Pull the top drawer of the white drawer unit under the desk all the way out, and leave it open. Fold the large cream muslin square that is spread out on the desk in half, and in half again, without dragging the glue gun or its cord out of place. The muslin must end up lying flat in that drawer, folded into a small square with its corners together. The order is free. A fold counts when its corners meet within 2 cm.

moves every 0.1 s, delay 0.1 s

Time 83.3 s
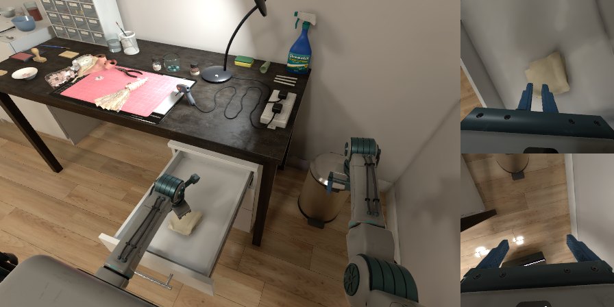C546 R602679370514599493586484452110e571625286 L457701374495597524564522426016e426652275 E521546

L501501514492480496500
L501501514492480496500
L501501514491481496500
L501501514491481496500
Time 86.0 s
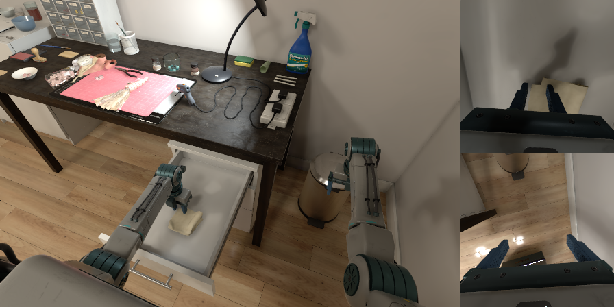C546 R602679370514599493586484452110e571625286 L453719384503600498594497466034e432646298 E521546

L500500499
L500500499
L500501499
hold
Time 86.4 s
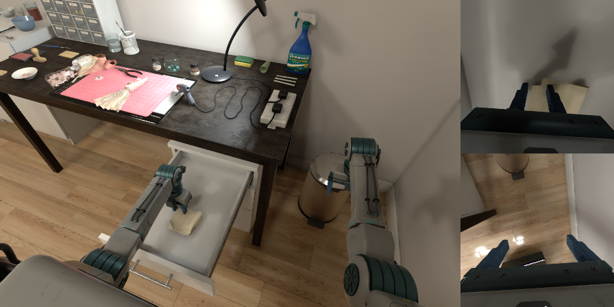C546 R602679370514599493586484452110e571625286 L453720384503600499594497466034e432646298 E521546

L501501499500500500494
L502501499
L503500498500500500489
L503500498
L503500498500500500493
L504500497
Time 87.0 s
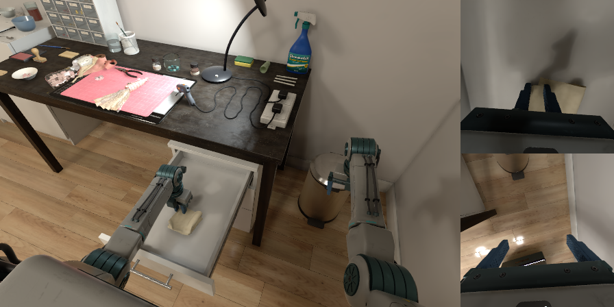C546 R602679370514599493586484452110e571625286 L453720384503600499594497466023e432646298 E521546

L504501497
hold
L502500498
hold
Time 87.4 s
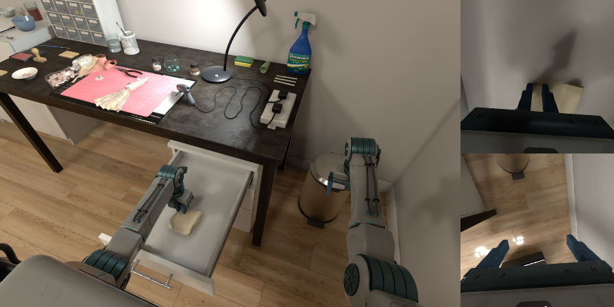C546 R602679370514599493586484452110e571625286 L455720383503600499594497466017e433646298 E521546

hold
L502500498500500500495
L503499498
hold
hold
